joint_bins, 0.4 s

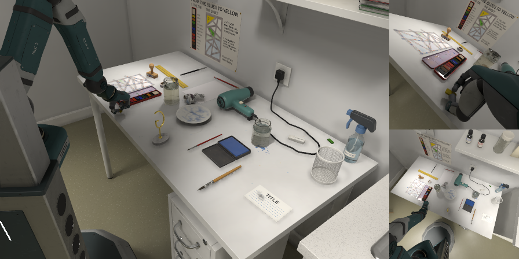R joints 32 29 137 -26 19, 452 -211 12, 16 13 -98, 69 -73 1, 1, tips 18 34 107, 19 56 108, 7 44 67. Torso joints 528. Base. Camera -684 -463 717, 81 -5 -58, -6 -100 1

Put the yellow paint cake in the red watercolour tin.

129 127 120 137 130 0 128 128 128 128 128 128 128 128 128 128 128 128 128
